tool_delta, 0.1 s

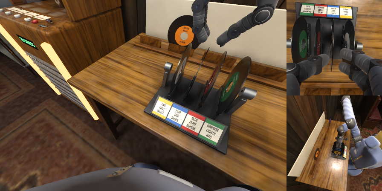R 167 103 274, -5 100 2, -85 -5 53, 19, tips 0 -21 177, 15 20 178, -15 20 178. Base. Head 8 50. Camera 1116, 0 77 64, 100 0 0

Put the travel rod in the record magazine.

R499501486500500500505t500497500i500503500m500503500
